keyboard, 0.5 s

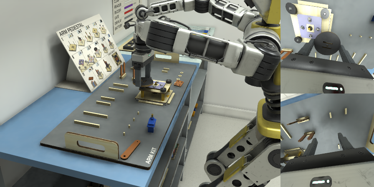R 10 477 1413, 0 100 0, 32 0 95, 69. L 16 476 1095, 0 100 0, -42 0 -91, 82. Base. Camera 588, 0 44 90, 100 -1 0

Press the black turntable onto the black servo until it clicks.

L> d46 f9 w39 q5 x12
